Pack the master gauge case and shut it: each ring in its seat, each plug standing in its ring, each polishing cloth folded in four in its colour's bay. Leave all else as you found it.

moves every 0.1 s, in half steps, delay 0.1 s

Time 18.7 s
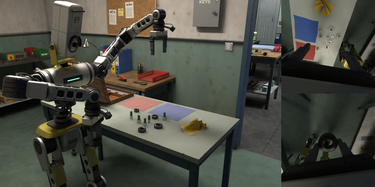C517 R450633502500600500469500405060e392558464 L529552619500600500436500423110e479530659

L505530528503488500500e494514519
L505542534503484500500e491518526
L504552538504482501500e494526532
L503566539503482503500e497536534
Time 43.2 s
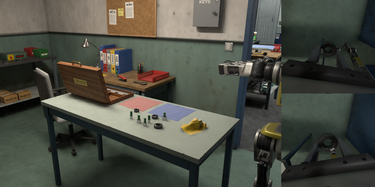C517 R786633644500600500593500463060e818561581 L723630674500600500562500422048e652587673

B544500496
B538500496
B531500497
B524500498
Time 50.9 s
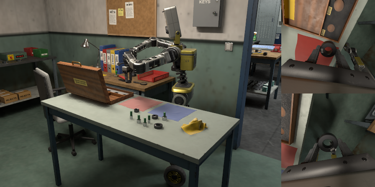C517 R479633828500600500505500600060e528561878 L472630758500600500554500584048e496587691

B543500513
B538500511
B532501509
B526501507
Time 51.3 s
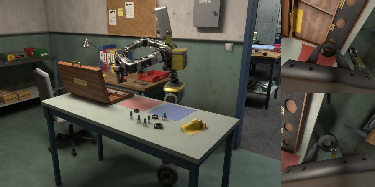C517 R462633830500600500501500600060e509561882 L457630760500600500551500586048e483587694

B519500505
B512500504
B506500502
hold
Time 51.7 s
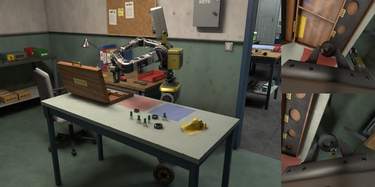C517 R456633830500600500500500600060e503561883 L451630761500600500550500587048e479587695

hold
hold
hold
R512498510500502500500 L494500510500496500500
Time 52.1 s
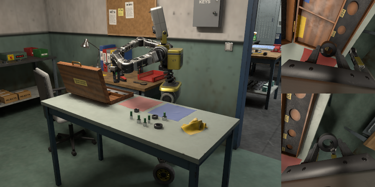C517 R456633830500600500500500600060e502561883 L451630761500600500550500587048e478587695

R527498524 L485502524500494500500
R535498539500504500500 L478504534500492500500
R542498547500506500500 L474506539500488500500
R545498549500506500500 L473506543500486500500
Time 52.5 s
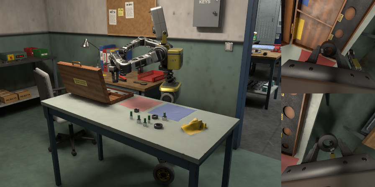C517 R463633838500600500503500600060e508560892 L447632767500600500544500590048e473589701

R548498552500504500500 L471506546502488501500
R551498552500504500500 L469506548500488503500
R549498550501506498500 L469508548500486500500
R548498552501506498500e550492543 L469506548500486500500
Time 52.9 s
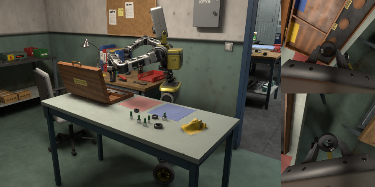C517 R474633849500600500507500600060e518559903 L440634778500600500534500594048e467591712

R546498553500506500500e556494543 L471504546502488501500
R545500552500506500500e557500541 L469502545500488503500
R545500552500506500500e558504540 L468504544500486500500
R546498553500506500500e564504536 L469508545500486500500
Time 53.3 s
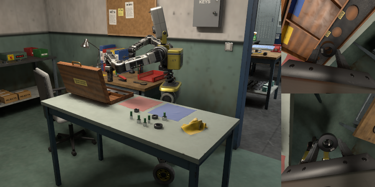C517 R484633861499600500511500599060e531559912 L433635787501600500525500597048e463592723

R546496550 L472512545502488501500
R537496540501504498500 L475518542502488501500
R523498528 L474524536500490500500
R510498513 L483532523500494500500
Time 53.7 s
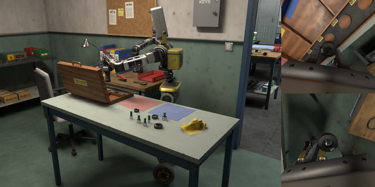C517 R492633870500600500514500599060e542560918 L427639797501600500516500599048e461593734

R503498503 L494534510
L499528502
L503520500
L503510500
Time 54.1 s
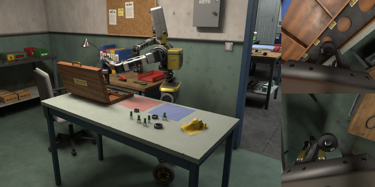C517 R492633870500600500514500599060e543561918 L426646798500600500515500599048e462596735

hold
R500498500
hold
L500500500
L501508498
L501518496
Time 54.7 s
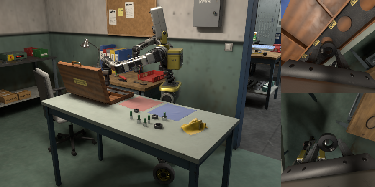C517 R492633870500600500514500599060e543561918 L427647798500600500515500599048e462597735

L501528493
L501536493
L501540493
L501540493e504510495
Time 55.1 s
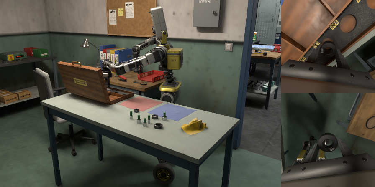C517 R492633870500600500514500599060e543561918 L427655797501600500515500599048e463600734

L498530496
L500518497
L503508500
hold
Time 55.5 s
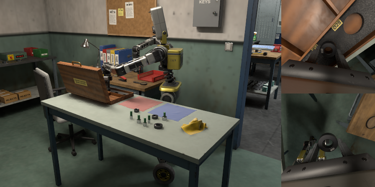C517 R492633870500600500514500599060e543561918 L427660796500600500515500599048e464601734

L500498500
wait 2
L500502503
L500504506
L500506506
L499506504
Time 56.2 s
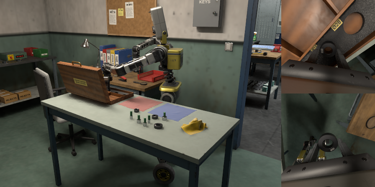C517 R492633870500600500514500599060e543561918 L427661797500600500515500599048e464602735

L500498500
hold
hold
hold
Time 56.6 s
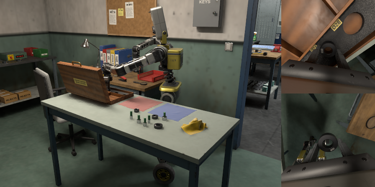C517 R492633870500600500514500599060e543561918 L427661797500600500515500599048e464602735

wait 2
L500498503
L503498503
L506498502
L506500500
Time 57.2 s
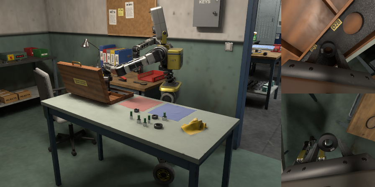C517 R492633870500600500514500599060e543561918 L427661797500600500515500599048e464602735

L503502500
L500504500
L500506500
L500506500
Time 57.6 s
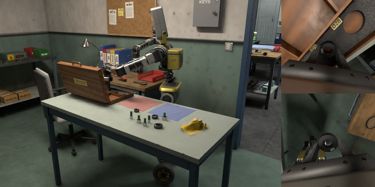C517 R492633870500600500514500599060e543561918 L427662797500600500515500599048e464602735

L500506500
L500506500
L501506498
L501508498
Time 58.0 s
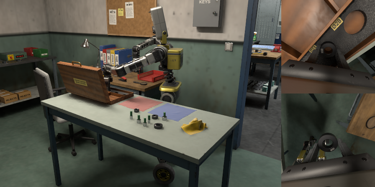C517 R492633870500600500514500599060e543561918 L427663797500600500515500599048e464603735

L501510498
L500498500
hold
hold
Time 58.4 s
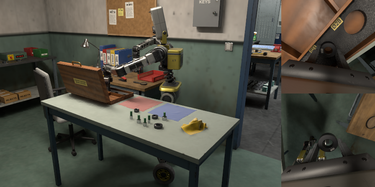C517 R492633870500600500514500599060e543561918 L427663797500600500515500599048e464603735

hold
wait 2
L501500498500500500514
L501500498500498500511
hold
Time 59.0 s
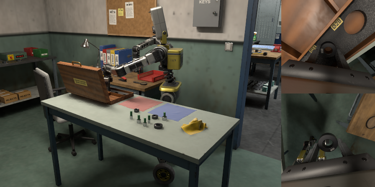C517 R492633870500600500514500599060e543561918 L427663797500600500515500599063e464603735

hold
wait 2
L500498500
L500484500
L500464500
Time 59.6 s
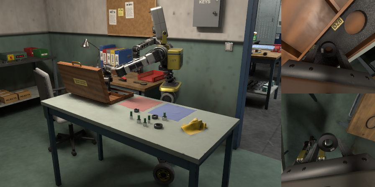C517 R492633870500600500514500599060e543561918 L427661797500600500514500599059e464603735

L500446500
L504432498
L509428489500502500500
L515430479500506500500
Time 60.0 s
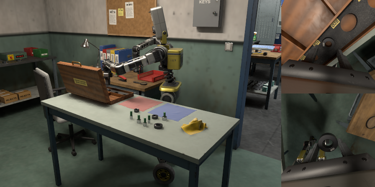C517 R492633870500600500514500599060e543561918 L428650796500600500514500599059e463599733

L524440466500508500500
L534450455500510500500
L538464443500510500500
L541474437498512499500e518484433
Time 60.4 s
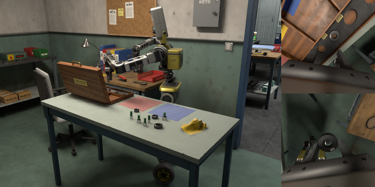C517 R492633870500600500514500599060e543561918 L435636786499600501522500598059e464594721

L540482442498512499500
L535484451500510500500
L528488461500508500500
L522492469498506499500
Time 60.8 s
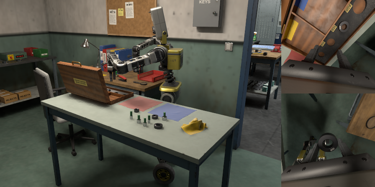C517 R492633870500600500514500599060e543561918 L443633775499600500529500596059e469591709

L513496482
hold
hold
hold
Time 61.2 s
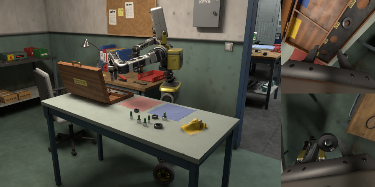C517 R492633870500600500514500599060e543561918 L444632773499600500530500595059e470591707

B500500504
B500500511
L500500500 B499500519
B499500528
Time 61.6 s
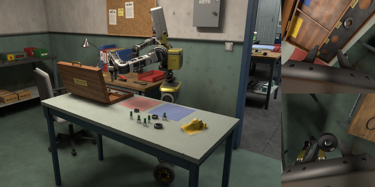C517 R490633868500600500511500599060e539561918 L445632769500600500527500596059e473591704

L501500498 B499500536
R498498499 B498500543
B498500550
L501500498 B498500556
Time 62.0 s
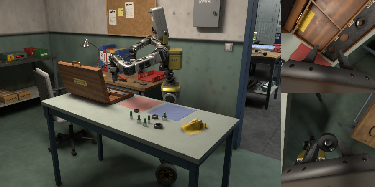C517 R481633858500600500498500600060e524561913 L450632754500600500515500599059e486591693

B498500562
B497500567
L501500498 B497500572
R501498498 B497500576
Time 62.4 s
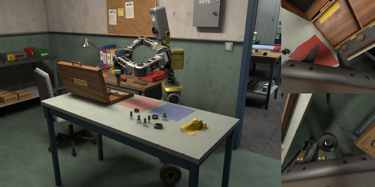C517 R471633840500600500478500598060e501561903 L461632732500600500494500600059e509591679

R500498497 B497499578
B497499580
B497500581
B498500581
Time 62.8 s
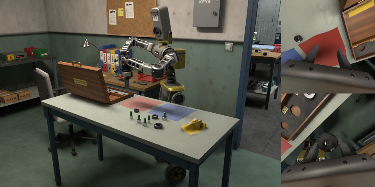C517 R464633819500600500458500591060e483561889 L478632712500600500473500596059e532591671

B498500580
B497500579
B497500577
B497500573
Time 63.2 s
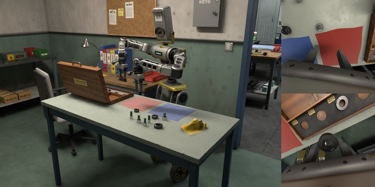C517 R462633791500600500435500576060e459561860 L504632691500600500448500585059e571591667

B497500569
B498500564
B498499559
R499498502 B498499552
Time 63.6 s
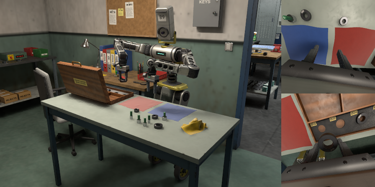C517 R465633770500600500421500561060e448561838 L527632682500600500432500573059e597591671

B498500545
B499500538
L498500499 B499500531
B499500523
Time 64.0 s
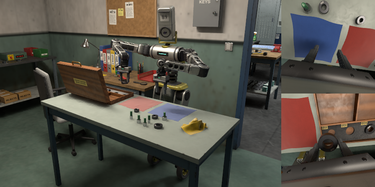C517 R469633759500600500414500551060e444561824 L541632678500600500424500565059e612591677

R500498503 B499500514
L499500502 B500500506
hold
hold
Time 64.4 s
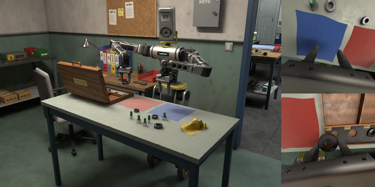C517 R470633757500600500413500549060e444561821 L544632678500600499422500563059e615591678

hold
hold
R487498512500504500500 L495500493500502500500
R472500526500510500500 L490500487500504500500
R459502538500514500500 L487500481500506500500
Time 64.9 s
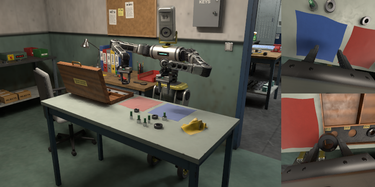C517 R468633759500600500414500551060e444562826 L543632676500600500423500563059e614591678

R450502549500516500500 L486502477500508500500
R441500553500518500500 L484502476500508500500
R439498553500518500500 L483502474500508500500
R436498556502518501500 L484502473500510500500
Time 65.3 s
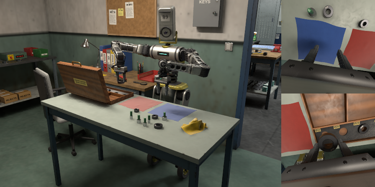C517 R457633769500600500421500561060e446567841 L540633671500600500426500568059e610591677

R435500554502520501500 L485502471500510500500
R433500556500520500500 L485502468499508502500
R435498557500518500500 L485502468499508502500
R436496556500518500500 L485504471500510500500
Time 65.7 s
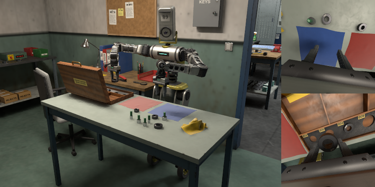C517 R442634781500600500431500572060e451572854 L536633665500600500431500573059e606591677

R436494556502520501500 L484504473500510500500
R437496554502520501500 L484504473500508500500
R439498553500518500500 L484504473500508500500
R437498554500518500500 L484504473500508500500
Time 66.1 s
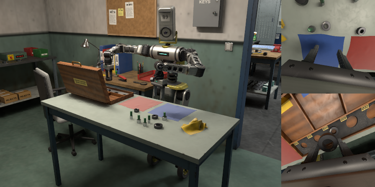C517 R428633794500600500442500582060e455575861 L533634659500600500437500577059e601590677

R436498556500520500500 L485504471499508502500
R436502556502520501500 L485504471499510502500
R436504553500518503500 L484506473500510500500
R437502554499518502500 L483510474500508500500
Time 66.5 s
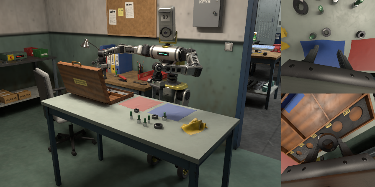C517 R416633804501600500453500588060e456576864 L530635653500600500441500581059e597590677

R439498556500520500500 L485514474498506499500
R442496555502520501500 L488518477498506499500
R442498555502518501500 L489522482499506502500
R440504554500518500500 L495528490
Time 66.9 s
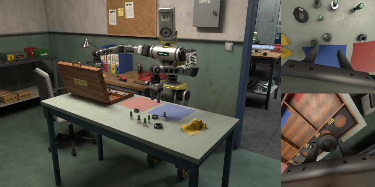C517 R400634818500600500468500595060e456576863 L526638647501600500447500585059e591590678

R441514550500518500500 L498532499500502500500
R457530537502514501500 L500530500
R476544522502508501500 L500526500
R489542509 L500520500
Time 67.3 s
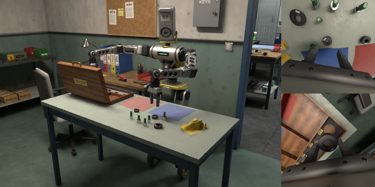C517 R389639828501600500480500598060e453576859 L526645647500600500448500585059e590593678

R497532503 L501514498
R500516500 L503508500
hold
R500498500
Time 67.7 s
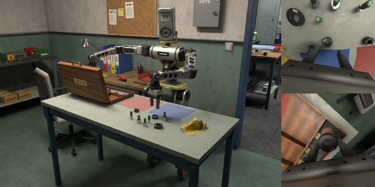C517 R389645828500600500480500598060e453576858 L526648647500600500448500585059e590594679

hold
L500502500
R500504500 L501510498
R500512500 L501518498
R501522498 L501528498
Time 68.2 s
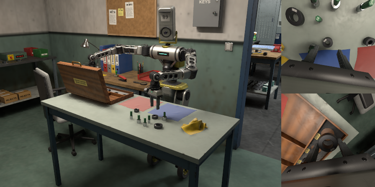C517 R388647828500600500480500598060e452576858 L526650646500600500448500585059e590595679

R500528497 L503534497
R500528497 L503540497500498500500
R498528499 L501542498
R499530502 L500538500
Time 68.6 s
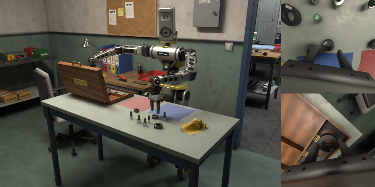C517 R388654828500600500480500598060e451577856 L526658646500600500447500585059e590598680

R499528502 L499536502
R498520499 L500528500
R498512499 L501518498
L503508500
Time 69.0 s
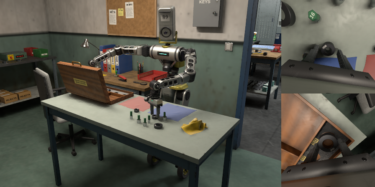C517 R388659828500600500480500598060e450578854 L526664646500600500447500585059e589601681

hold
L500500500
L500500500500500500488
hold
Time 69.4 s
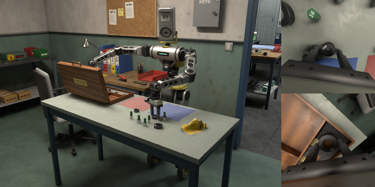C517 R388659828500600500480500598060e450578853 L526665646500600500447500585047e589601681

hold
hold
L500500500500500500460
L500500500500500500460
L500500500500500500490
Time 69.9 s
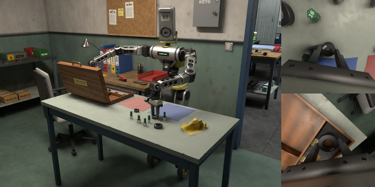C517 R388659828500600500480500598060e450578854 L526665646500600500447500585044e589601681

L500500500499500502490
L500500500499500502490
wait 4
R501500498
R503500500
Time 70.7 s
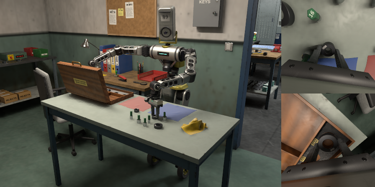C517 R388659828500600500480500598060e450578853 L526665646500600500447500585044e589601681

R503502500
R501504498
R501506498
R498506499
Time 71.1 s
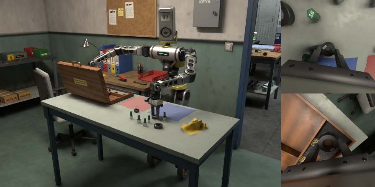C517 R388660828500600500480500598060e450578853 L526665646500600500447500585044e589601681

R498506499
R501508498
R503506500
R500506500
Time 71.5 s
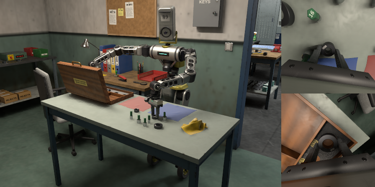C517 R388662828500600500480500598060e450579853 L526665646500600500447500585044e589601681

R500506500
R502506501
R500498500
hold
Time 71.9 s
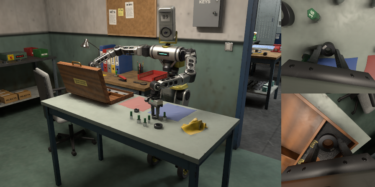C517 R388663828500600500480500598060e450579852 L526665646500600500447500585044e589601681

R500498500
hold
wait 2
R502500501500500500515
R502500501500500500509
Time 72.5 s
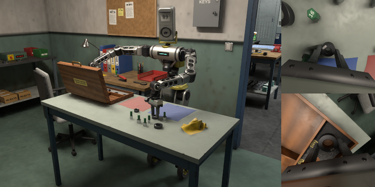C517 R388663828500600500480500598073e450579853 L526665646500600500447500585044e589601681

hold
hold
hold
hold
R500492500 L500494500
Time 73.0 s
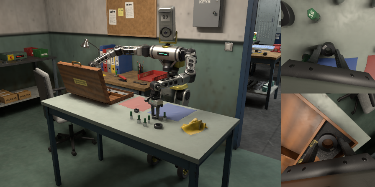C517 R389663828500600500480500598068e450579853 L526665646500600500447500585044e589601681

R500474500 L501480498
R502452501 L500462497
R502434501 L498448499
R501424498 L497440500
